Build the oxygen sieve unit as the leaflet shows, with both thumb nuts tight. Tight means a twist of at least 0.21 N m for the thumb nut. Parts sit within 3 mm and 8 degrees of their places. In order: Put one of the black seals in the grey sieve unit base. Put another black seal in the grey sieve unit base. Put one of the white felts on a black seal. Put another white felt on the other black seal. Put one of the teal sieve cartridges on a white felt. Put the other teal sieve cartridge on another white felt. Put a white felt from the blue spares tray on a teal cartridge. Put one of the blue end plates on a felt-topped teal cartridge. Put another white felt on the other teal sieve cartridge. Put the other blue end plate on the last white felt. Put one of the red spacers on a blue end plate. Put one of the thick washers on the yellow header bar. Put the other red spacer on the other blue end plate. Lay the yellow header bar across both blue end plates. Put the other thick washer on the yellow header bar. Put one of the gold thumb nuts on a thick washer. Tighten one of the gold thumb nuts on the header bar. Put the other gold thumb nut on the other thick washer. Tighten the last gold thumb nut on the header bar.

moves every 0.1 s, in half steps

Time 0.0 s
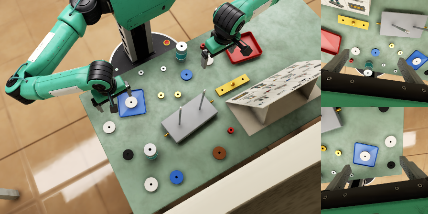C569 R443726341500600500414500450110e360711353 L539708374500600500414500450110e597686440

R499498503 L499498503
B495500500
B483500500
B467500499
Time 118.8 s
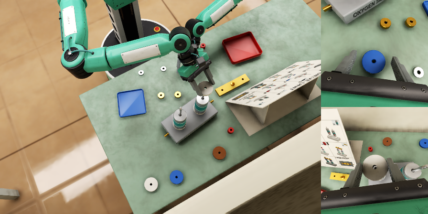C569 R530721349545574451426500433055e414699371 L516780397484574435403501525078e593725495

R497502499
hold
hold
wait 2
R499498503
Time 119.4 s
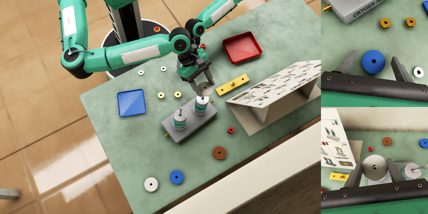C569 R529721349545574451426500433055e413699371 L516780397484574435403501525078e593725495

hold
R498502504
R498504504
R498506501
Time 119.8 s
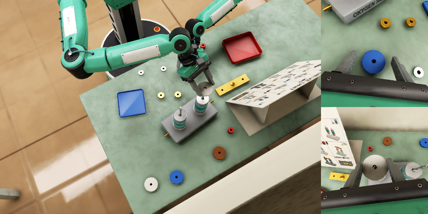C569 R530722349545574451426500433055e413699371 L516780397484574435403501525078e593725495

R498506501
R498506501
R498504501
R498504501
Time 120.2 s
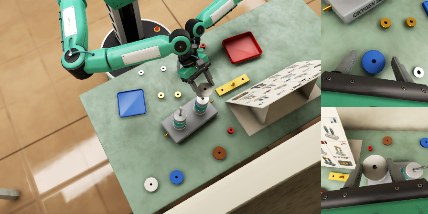C569 R530724349545574451426500433055e413700371 L516780397484574435403501525078e593725495

R498504504
R498506504
R498506501
R498506501
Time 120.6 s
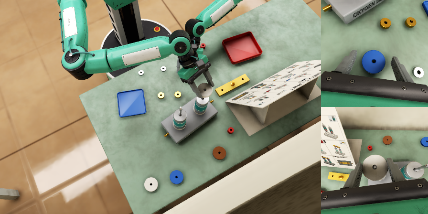C569 R530725349545574451426500433055e413701371 L516780397484574435403501525078e593725495

hold
hold
R498498501
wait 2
R498500501
R498504501
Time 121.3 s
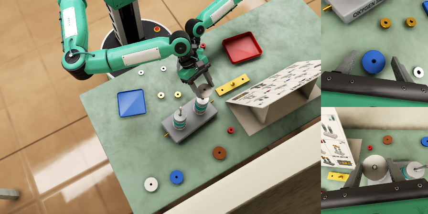C569 R530726349545574451426500433055e413701371 L516780397484574435403501525078e593725495

R498512501
R497518502
R497524502
R498532501
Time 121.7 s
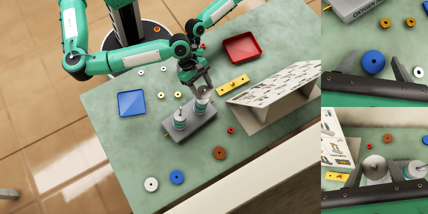C569 R530731349545574451426500433055e413703371 L516780397484574435403501525078e593725495

R498536501
R498538501
R498534501
R498528501
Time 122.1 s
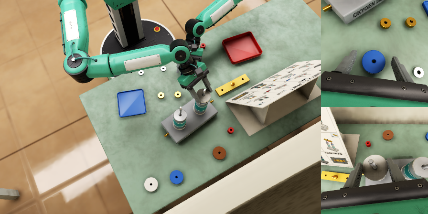C569 R530739349545574451426500433055e412707371 L516780397484574435403501525078e593725495

R498522501
R498518501
R498514501
R498508501
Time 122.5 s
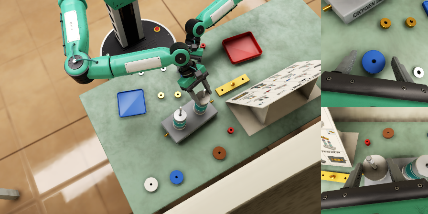C569 R530743349545574451426500433055e412709371 L516780397484574435403501525078e593725495

R498504501
hold
hold
hold
R497498502500500500523
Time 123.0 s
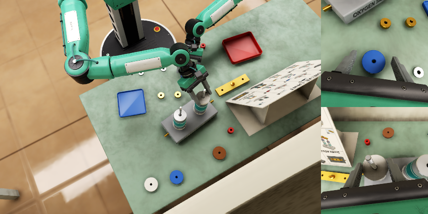C569 R530743349545574451426500433055e412710371 L516780397484574435403501525078e593725495

hold
hold
hold
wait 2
R494492506 L498502501
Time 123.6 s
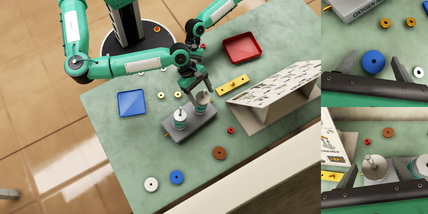C569 R529743349545575451426500433078e412710371 L516780397484574435403501525078e593725495

R489484512 L497504499
R481470518 L497506499500502500500
R474460522 L496508501
R464452525500502500500 L497512499
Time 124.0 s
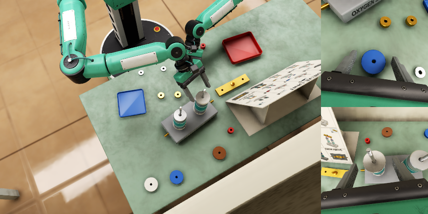C569 R525737353545574451426500433078e409707370 L515782397483574435403500526078e593726494

R454454521 L497512499
R445462511500502500500 L497510499503500501500
R438472498500502500500 L497508499
R428486483500504500500 L500506500500500500500
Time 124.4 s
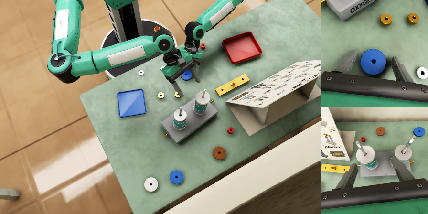C569 R513730354544574450425500434078e400703369 L515784397483575436403500526078e592727494

R425498471500506500500
R423504461500506500500
R422508456500506500500 L498500501
R422510456500506500500
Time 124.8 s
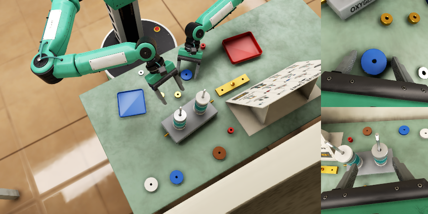C569 R499731347542574448422500437078e384704370 L515785397483575436403500526078e592727494

R424512455500506500500
R426512451498506501500
R430514446498508501500
R438516441500508500500
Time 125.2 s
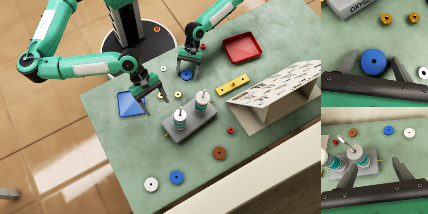C569 R482734335539574445419500442078e370706372 L515785397483575436403500526078e592727494

R447520437500508500500
R458526432500508500500
R470532426500508500500
R482534420500510500500
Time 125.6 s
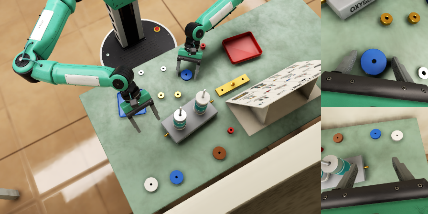C569 R474740322537574444416500446078e364709374 L515785397483575436403500526078e592727494

R490534417498510501500
R496534418498510501500
R496536418500510500500
R497538420499510498500
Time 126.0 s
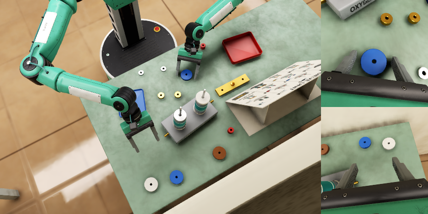C569 R472749301532574441412500453078e369712373 L515785397483575436403500526078e592727494

R495538421499510498500
R494536420498508501500
R493534418498508501500
R496540423499510498500
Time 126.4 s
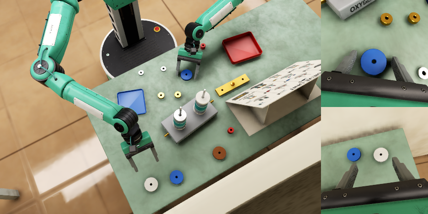C569 R471757284528574439409500458078e378715371 L515785397483575436403500526078e592727494

R501546430499508498500
R507552442498506501500
R509554456498504501500
R509554470
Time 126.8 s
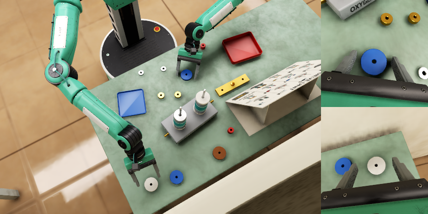C569 R472769271525574438408500462078e389720370 L515785397483575436403500526078e592727494

R505550479499502498500
R505544487
R504536492
R506524498
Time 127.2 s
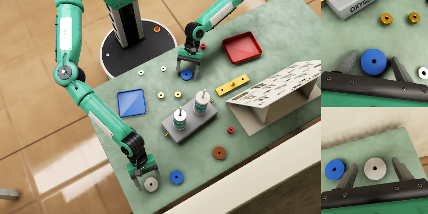C569 R473778268525574438407500462078e396724371 L515785397483575436403500526078e592727494

R504512499
hold
R501500504
hold
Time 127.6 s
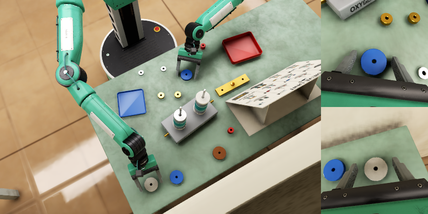C569 R473780268525574438407500462078e397725371 L515785397483575436403500526078e592727494

hold
hold
R498500504 L499498503500500500460
R498504504 L499498503500500500460
R499512503 L498498501500500500460
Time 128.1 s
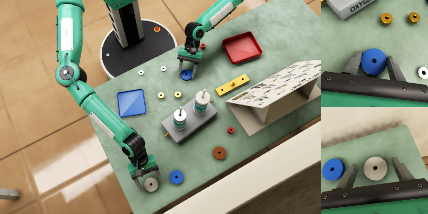C569 R473781268525574438407500463078e397726371 L515785397483575436403500526056e592727494

R499516503501500502500 L500498500500500500490
R499516503 L501498502500500500490
R497510502 L499498503500500500490
R497506502
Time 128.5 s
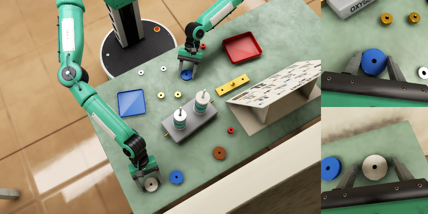C569 R473784268525574438407500462078e398727372 L515785397483575436403500526055e592727494

R497504502
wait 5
R499496503
hold
hold
R499496503500498500460
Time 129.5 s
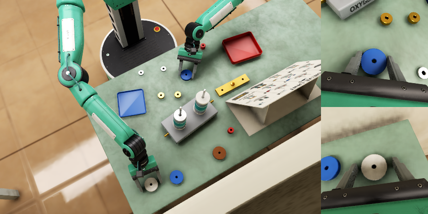C569 R473785268525574438407500463078e398727372 L515785397483575436403500526055e592727494

R499496503500498500460
R499496503500500500460
R499496503500500500460
R499496503500500500490
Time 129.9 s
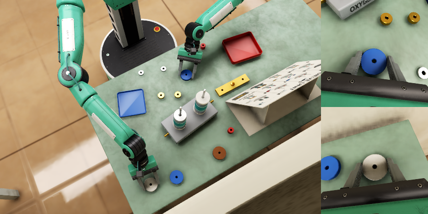C569 R473785268525575438408500462055e398727372 L515785397483575436403500526055e592727494

R499498503500500500490
R499498503500500500490
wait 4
R499488503
R498478504
R496462505
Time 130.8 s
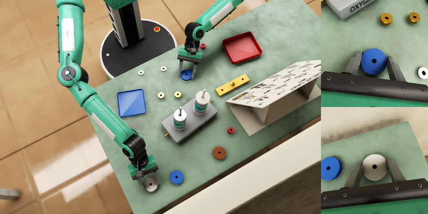C569 R473783268525575438408500462055e398727372 L515785397483575436403500526055e592727494

R496448505
R496430508
R495418511
R497414517
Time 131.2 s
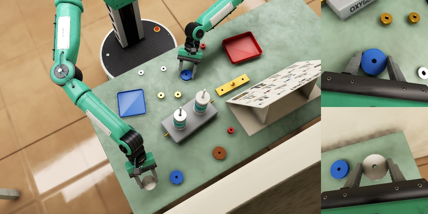C569 R472772269525575438408500462055e393720370 L515785397483575436403500526055e592727494

R504414524500498500500
R507418529
R512422535500496500500
R516428545500494500500
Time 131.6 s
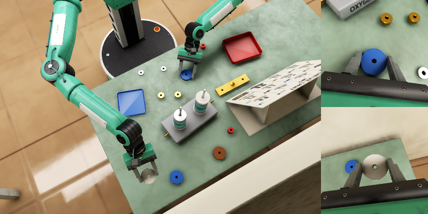C569 R474753275526574439408500460055e388713370 L515785397483575436403500526055e592727494

R521434553500494500500
R521440556500494500500
R520442559500492500500
R520440561500492500500
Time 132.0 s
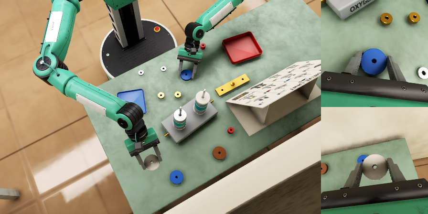C569 R477741285529574439410500457055e383708370 L515785397483575436403500526055e592727494

R521438563500492500500
R523438562500492500500
R523440562500492500500
R520442561500492500500
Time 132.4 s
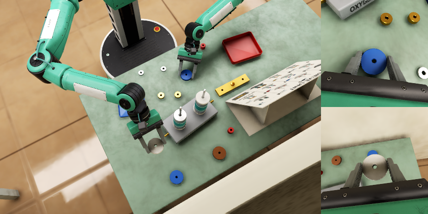C569 R482729297532574441413499452055e381703370 L515785397483575436403500526055e592727494

R520446561502492499500
R524452561502492499500
R533460562500492500500
R540468567500494500500
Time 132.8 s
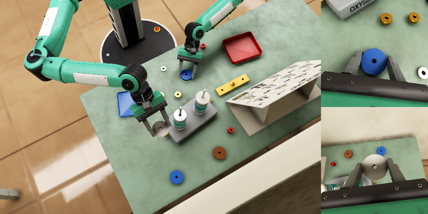C569 R488717312536574443416500446055e382698370 L515785397483575436403500526055e592727494

R546478568500494500500
R552484566500494500500
R556490561500494500500
R551498555
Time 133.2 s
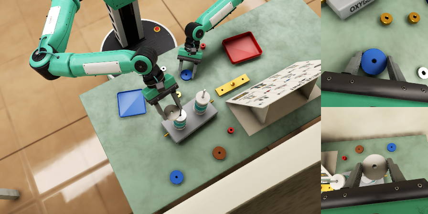C569 R499714325539574445418500443055e388696370 L515785397483575436403500526055e592727494

R542504544500496500500
R526510531
R513516520
R505516511
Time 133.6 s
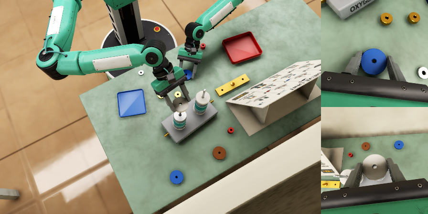C569 R506716332539574446419500441055e393696370 L515785397483575436403500526055e592727494

R501514504
R498510501
R498506501
R499504503
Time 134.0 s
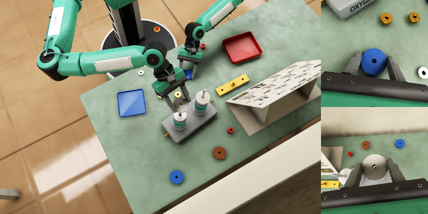C569 R506719332539574446419500441055e393698370 L515785397483575436403500526055e592727494

R499504503
R499504503
R499502503
hold
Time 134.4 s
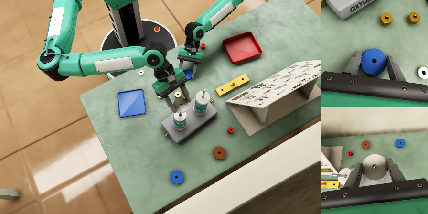C569 R506720332539574446419500441055e393698369 L515785397483575436403500526055e592727494

hold
hold
R499502503
R498506501
R500506500
